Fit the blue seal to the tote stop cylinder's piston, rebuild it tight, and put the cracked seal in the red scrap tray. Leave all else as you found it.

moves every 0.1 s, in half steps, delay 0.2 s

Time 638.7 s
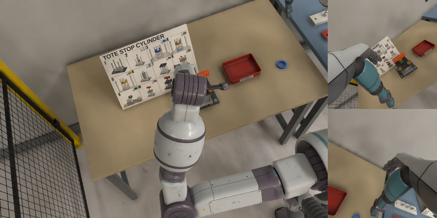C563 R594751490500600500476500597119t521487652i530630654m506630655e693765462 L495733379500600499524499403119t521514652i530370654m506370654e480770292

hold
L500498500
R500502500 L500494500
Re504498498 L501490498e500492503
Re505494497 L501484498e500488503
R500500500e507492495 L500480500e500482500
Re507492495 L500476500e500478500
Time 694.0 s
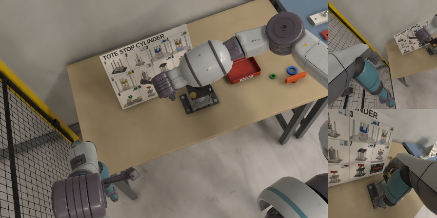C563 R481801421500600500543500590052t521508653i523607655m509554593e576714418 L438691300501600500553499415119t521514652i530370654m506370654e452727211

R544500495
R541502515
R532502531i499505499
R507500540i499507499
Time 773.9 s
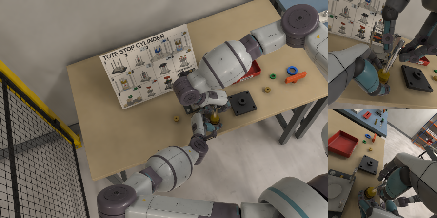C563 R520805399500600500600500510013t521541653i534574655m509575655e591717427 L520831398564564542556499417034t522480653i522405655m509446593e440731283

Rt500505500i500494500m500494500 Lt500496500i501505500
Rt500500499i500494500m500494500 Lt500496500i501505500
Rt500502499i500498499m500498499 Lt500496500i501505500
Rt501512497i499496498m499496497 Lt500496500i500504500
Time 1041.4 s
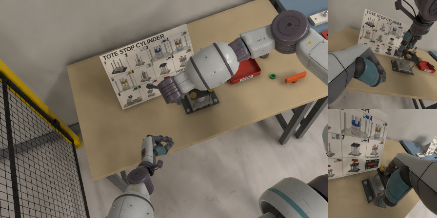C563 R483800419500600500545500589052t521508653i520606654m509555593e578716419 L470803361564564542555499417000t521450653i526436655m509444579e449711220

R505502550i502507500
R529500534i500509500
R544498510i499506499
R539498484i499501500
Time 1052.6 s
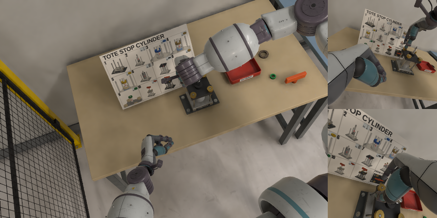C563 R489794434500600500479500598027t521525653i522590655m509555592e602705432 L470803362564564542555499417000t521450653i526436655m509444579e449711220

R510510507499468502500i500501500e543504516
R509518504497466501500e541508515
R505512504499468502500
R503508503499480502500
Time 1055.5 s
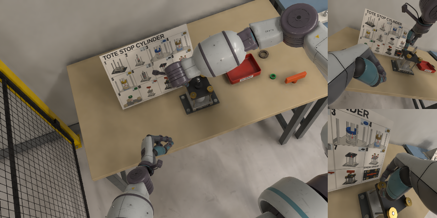C563 R491801435500600500543500590006t514538652i526576654m509555580e589715426 L470804362564564542555499417000t521450653i526436655m509444579e449711220

R503498499500502500500t512522493i501481493
Rt503508498i500493498m500499501
R501496498t499500500i501500500
Rt499500500i501500500
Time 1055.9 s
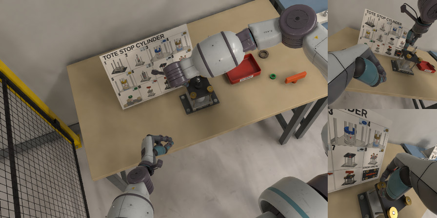C563 R491801435500600500543500590008t514538652i525576654m509556579e588715426 L470803362564564542555499417000t521450653i526436655m509444579e449711220

R501496498500494500500t500499500i500501500
R501498498500464500500e527480514
R500500500500430500500t500497500i499502500
R502500501500414500500t503493500i499507499m500500504e575472534
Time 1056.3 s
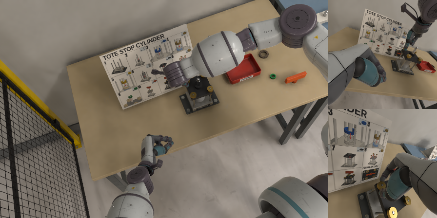C563 R491800435500600500533500594010t513536652i526579655m509555580e590714427 L470803362564564542555499417000t521450653i526436655m509444579e449711220

R502498501499410502500t505491501i497512500m500500507
R503498499497410501500t506494501i497509500m500500508e588480533
R503500499497416501500i498503501m500500507
R502498501498446504500t503499500m500500505
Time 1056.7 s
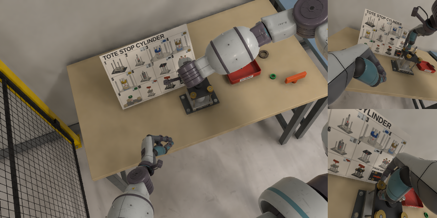C563 R491800435502600500470500595024t518528653i523590654m509554587e606709434 L470803362564564542555499417000t521450653i526436655m509444579e449711220

R502502501i500499500m499500504
hold
Rm500500501
Rt501502500i500498500
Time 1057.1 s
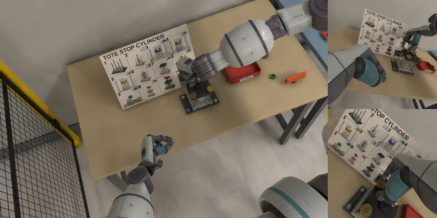C563 R492800435501600500448500585024t521527653i522589655m508554592e613709436 L470803362564564542555499417000t521450653i526436655m509444579e449711220

R499502502t500505500i500496500
Ri500496500
R499502502500498500500t500504500i500495500
Rt500504500i500495500e500496500
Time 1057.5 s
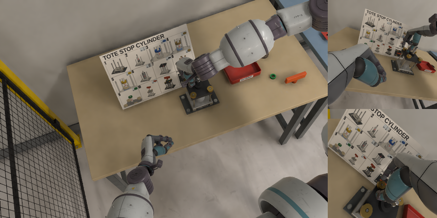C563 R491801435500600500448500585019t521531653i523586655m509554593e613709436 L470803362564564542555499417000t521450653i526436655m509444579e449711220

Ri500495500
Rt500504500i500495500
Rt500504500i500495500
Rt500499500i500495500
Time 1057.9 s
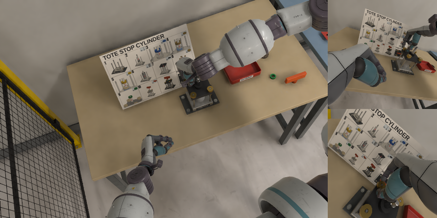C563 R491801435500600500447500585012t521534653i523580655m509554593e613708436 L470803362564564542555499417000t521450653i526436655m509444579e449711220

R500500500t501506499i501494499
Rt502519495i503482494m500500497
Rt503532489i505471488m500499496
R500500500500508500500t504534487i506468486m500500496
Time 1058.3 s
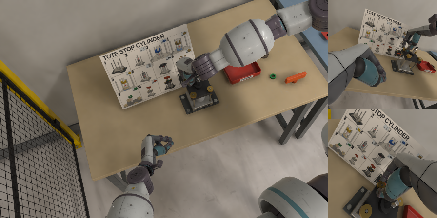C563 R491801435500600500447500585009t521536653i524577655m509554591e613708436 L470803362564564542555499417000t521450653i526436655m509444579e449711220

R500500500500542500500t504535487i506467486m500500496e462502488
R500500500498578499500t505535487m500500496e431508477
R500500500501594498500t507534487m500500496e416514468
R502500501501592498500t511534487m500500496
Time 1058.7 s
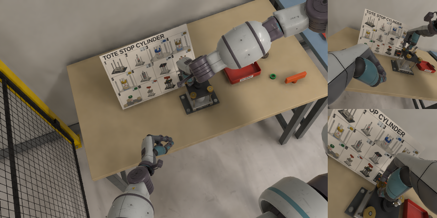C563 R491801435499600499474501597007t515537653i526576655m509554586e606710434 L470803362564564542555499417000t521450653i526436655m509444579e449711220

R503498499502560496500t515534488m500500496
Rt518534488i503469486m500500496e473500486
hold
Rt520535487m500501498
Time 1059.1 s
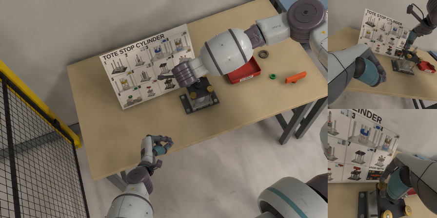C563 R491801435499600499517501598006t511537652i527575655m509554581e595712429 L470804362564564542555499417000t521450653i526436655m509444579e449711220

Rt515527492i502476491
Rt505509498i500492497m500500501
R504496500t499500500i499500500
Rt499499500i499500500
R503492499i499500500
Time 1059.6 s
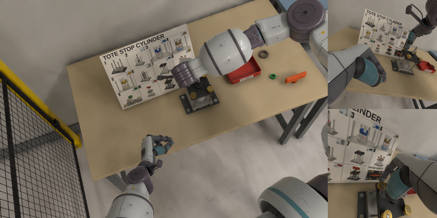C563 R491801435500600500517500598009t512536652i527577655m509555580e594712429 L470803362564564542555499417000t521450653i526436655m509444579e449711220

R501478498500498500500t500500499i500500499
R501466498500492500500t500497499i500502499
R501468494500480500500t503494500i499506499m500499503
R502480490500470500500t506492501i497510500m500500507e532476511
